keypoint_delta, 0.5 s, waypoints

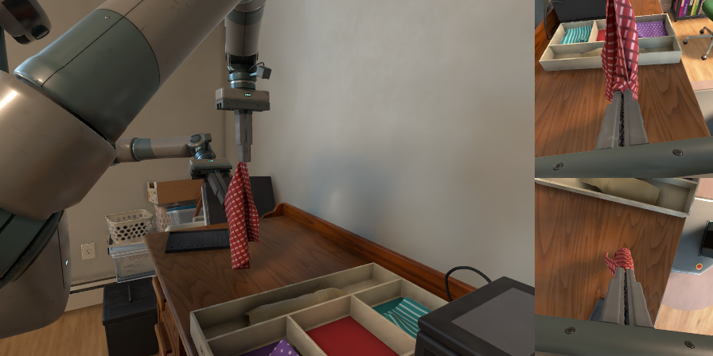R -56 91 775, 4 100 -7, -85 -1 -52, 2. L -119 231 878, 44 55 -71, -84 -3 -54, 2. Base. Camera 423, 0 18 98, 100 -2 0

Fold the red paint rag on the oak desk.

R490495511504498487512499491 L501520498507485494500484488 B500500500
